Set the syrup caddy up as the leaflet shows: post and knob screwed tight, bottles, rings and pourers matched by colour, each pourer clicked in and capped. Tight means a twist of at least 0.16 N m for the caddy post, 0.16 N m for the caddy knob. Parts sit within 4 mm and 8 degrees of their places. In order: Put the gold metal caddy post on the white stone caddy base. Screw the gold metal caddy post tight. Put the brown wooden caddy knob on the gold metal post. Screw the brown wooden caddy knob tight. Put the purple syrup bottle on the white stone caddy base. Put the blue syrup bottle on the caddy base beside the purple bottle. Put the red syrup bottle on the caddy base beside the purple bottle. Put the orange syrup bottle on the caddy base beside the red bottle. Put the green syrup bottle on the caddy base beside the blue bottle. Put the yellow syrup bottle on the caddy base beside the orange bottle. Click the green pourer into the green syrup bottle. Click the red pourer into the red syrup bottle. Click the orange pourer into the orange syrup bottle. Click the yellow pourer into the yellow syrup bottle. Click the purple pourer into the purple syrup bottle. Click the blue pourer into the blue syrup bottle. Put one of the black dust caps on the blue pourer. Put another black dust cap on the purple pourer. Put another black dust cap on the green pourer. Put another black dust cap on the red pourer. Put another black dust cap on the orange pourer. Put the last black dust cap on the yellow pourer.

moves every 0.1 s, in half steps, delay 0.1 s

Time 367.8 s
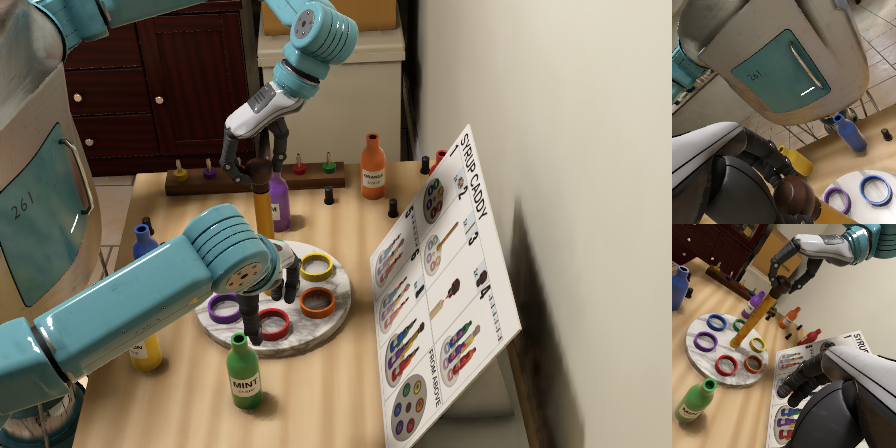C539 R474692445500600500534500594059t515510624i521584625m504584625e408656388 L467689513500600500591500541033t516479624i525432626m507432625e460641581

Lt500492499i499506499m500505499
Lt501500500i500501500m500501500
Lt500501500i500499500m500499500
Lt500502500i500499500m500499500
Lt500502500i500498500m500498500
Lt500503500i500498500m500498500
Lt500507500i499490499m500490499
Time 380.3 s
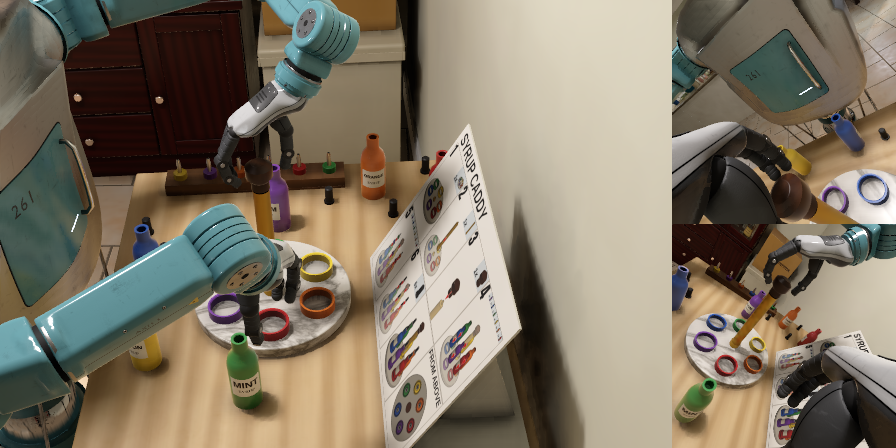C539 R474692445500600500534500594059t515510624i521584625m504584625e408656388 L468689514500600501591500541063t515491624i524414625m506413625e460641582

Li500501500
hold
L500498500
L500498500500486500500
L500498500500466500500
L499500502500440500500e482494553
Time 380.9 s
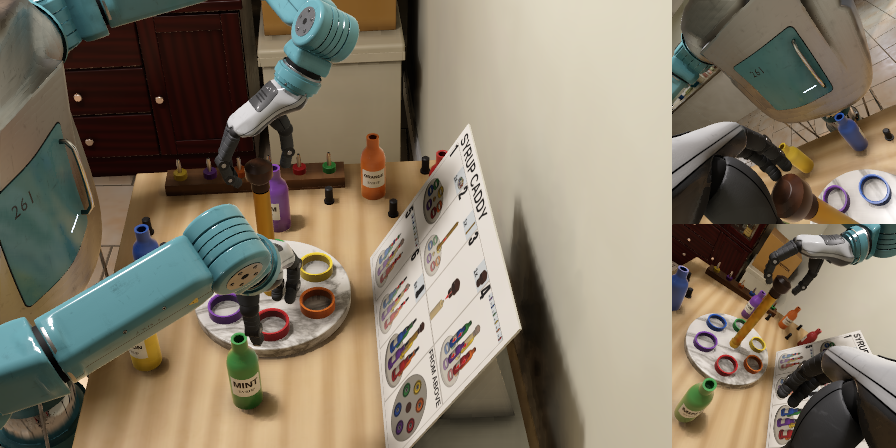C539 R474692445500600500534500594059t515510624i521584625m504584625e408656388 L468688514500600501588500547062t515492624i524415625m506414625e460641582

L499500502500418500500
L500500500500408500500e466480574
L500500500498404499500
L500500500498404499500
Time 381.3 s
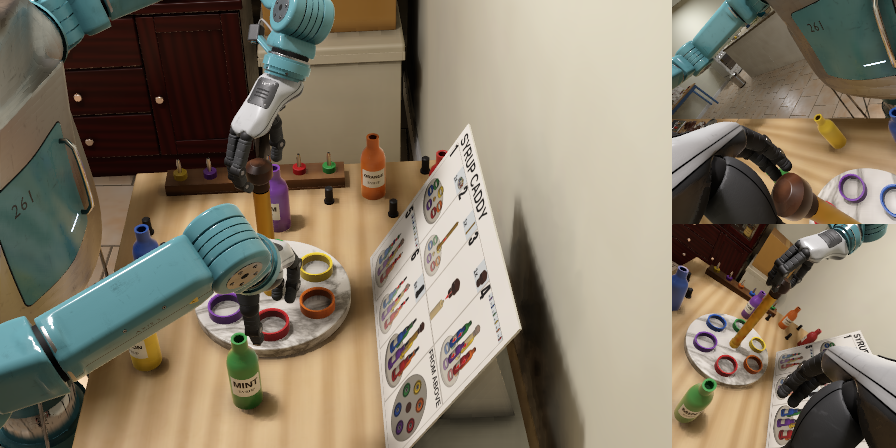C539 R474692445500600500534500594059t515510624i521584625m504584625e408656388 L468688514500600501547499588062t515492624i524415625m506414625e455639595

L498500499498406499500e462462544
L498500499500412500500e465442523
L498498499497420501500
L500500500497424501500
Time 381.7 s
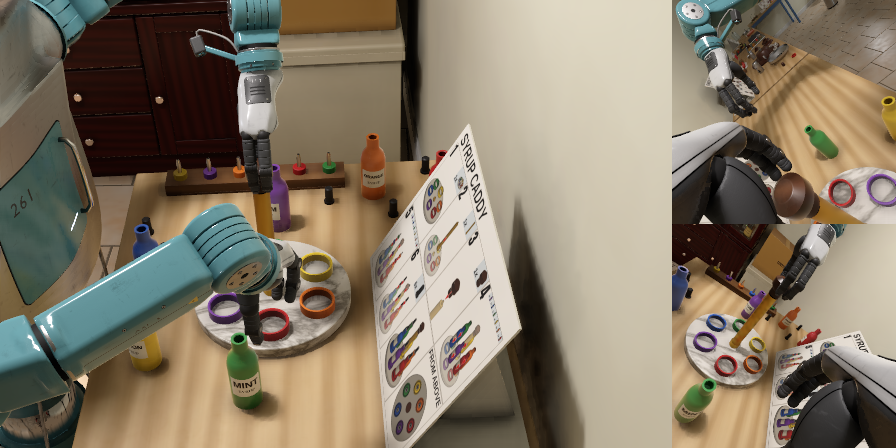C539 R474692445500600500534500594059t515510624i521584625m504584625e408656388 L467689514500600501482499598062t515492624i524415625m506414625e447630605

L500498500500424500500e492468490
L500500500500424500500
L501500498500418500500
L501498498500410500500
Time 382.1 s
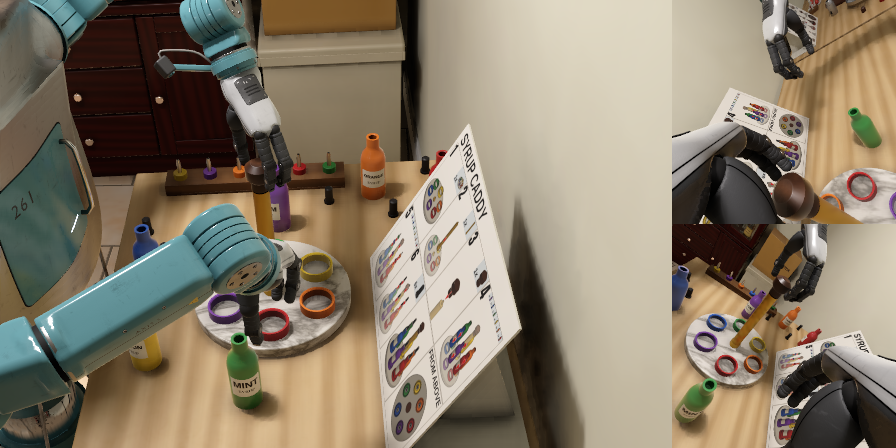C539 R474692445500600500534500594059t515510624i521584625m504584625e408656388 L467689513499600500433499574062t515492624i524415625m506414625e444623603

L501498498500404500500e521460422
L501500498498402499500
L501500498500402500500e516462399
L500500500500402500500
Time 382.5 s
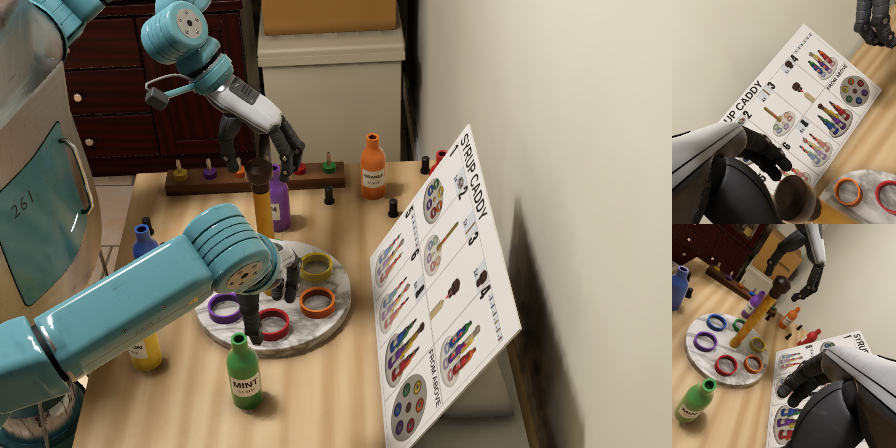C539 R474692445500600500534500594059t515510624i521584625m504584625e408656388 L467688512499600499401500514062t515492624i524415625m506414625e448615588

L500500500502402501500
L500502500502402501500e508490407
L500500500502414501500
L498500499500432500500
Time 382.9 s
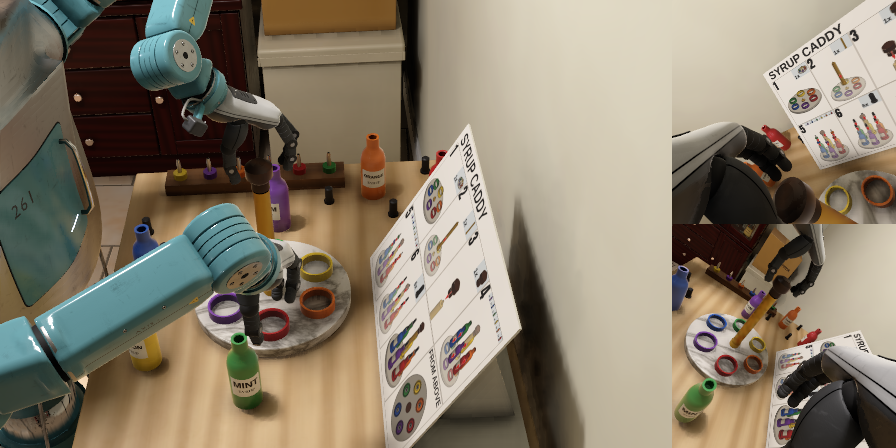C539 R474692445500600500534500594059t515510624i521584625m504584625e408656388 L468688512500600499416499447062t515492624i524415625m506414625e450611568

L497500501500458500500t500494500i500505500m500505500
L499500502500482500500
L501500503i500505500m500505500
Lt500497500i500501500m500502500
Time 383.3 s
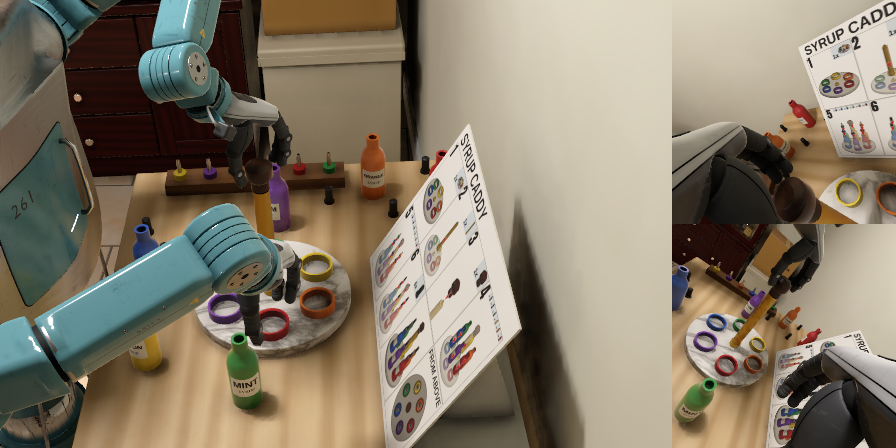C539 R474692445500600500534500594059t515510624i521584625m504584625e408656388 L468688512500600499432499426053t515487624i524419625m506418625e450612561

Lt501493500i500504500m500504499
Lt500497500i500505500m500505500
Lt500496500m500505500
Lt500502500i500505500m500504500
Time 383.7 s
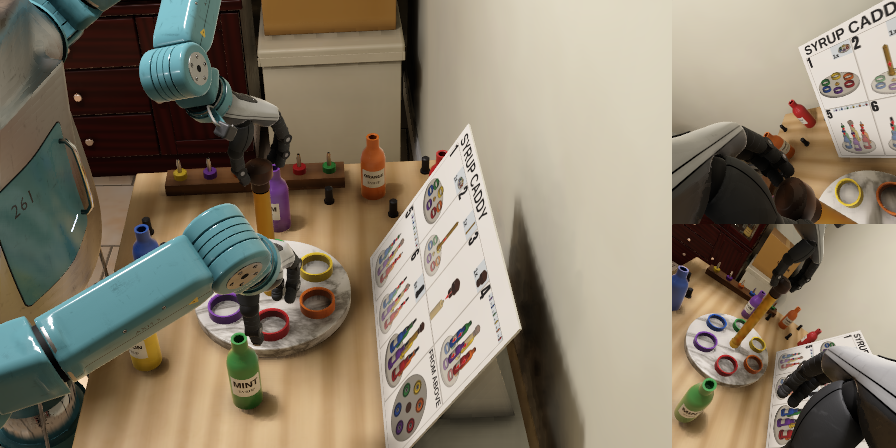C539 R474692445500600500534500594059t515510624i521584625m504584625e408656388 L468688513500600499432499427045t515483624i524423625m506423625e451612561

Li500505500m500505500
Li500505500m500505500
Li500505500m500505500
Li500505500m500505500
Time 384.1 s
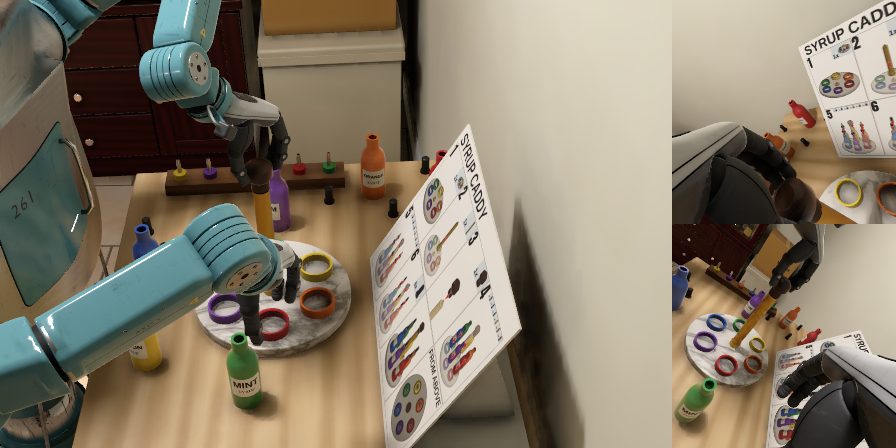C539 R474692445500600500534500594059t515510624i521584625m504584625e408656388 L468688513500600499432499427041t515485624i524429625m506429625e451612561

Li500505500m500505500
Li500505500m500505500
Lt500496500i500501500m500501500
Lt500490499i499503499m500503499
Lt501484498i499506498m500505497
L498502499t501484498i499508498m500507497
Lt501484497i499510498m499509497
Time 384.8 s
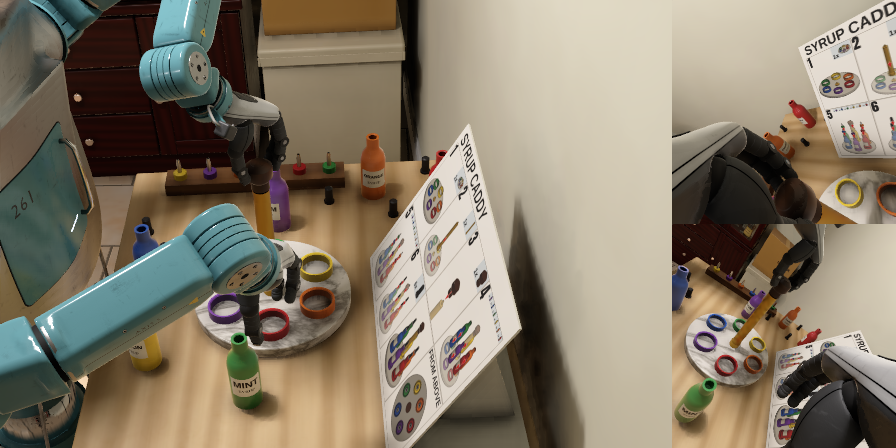C539 R474692445500600500534500594059t515510624i521584625m504584625e408656388 L468688513500600499432499427034t515482624i524433625m507433625e451612561

L500500500500508500500
L500500500500516500500
L499500502500526500500m500509497
L500500500500534500500
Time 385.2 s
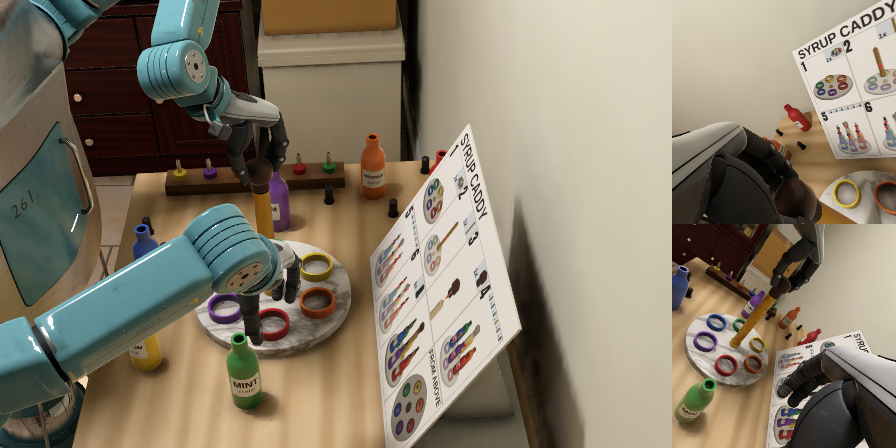C539 R474692445500600500534500594059t515510624i521584625m504584625e408656388 L468688513500600499426499432033t516481624i524433626m506434625e451611562

L500502500500538500500e495494524
L500500500500538500500
L500500500500538500500
L500500500500540500500
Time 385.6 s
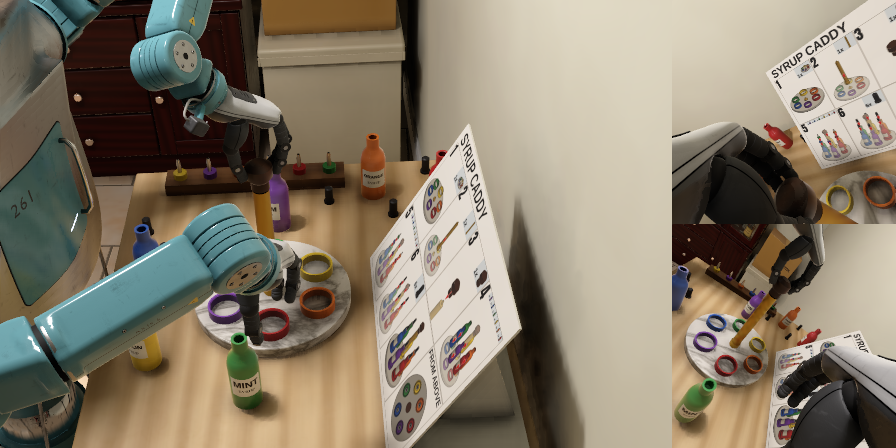C539 R474692445500600500534500594059t515510624i521584625m504584625e408656388 L468688513500600499411500455033t516482624i524434626m506434625e450611568

L497500501500540500500
L497500501500538500500
L498500499500538500500t498484497m500508497
L497500501500536500500
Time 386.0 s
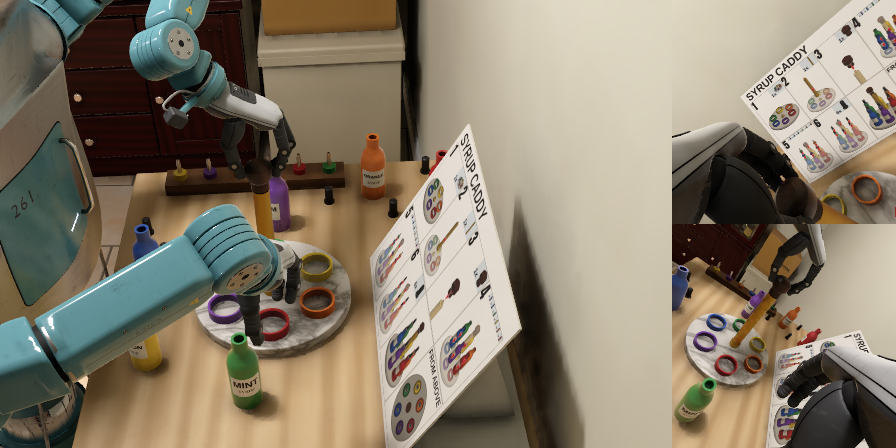C539 R475692445500600500534500594059t515510624i521584625m504584625e408656388 L468688513500600499402500482033t517481624i524433626m506434625e450612575

L499500502500522500500
hold
hold
L497500501502516501500
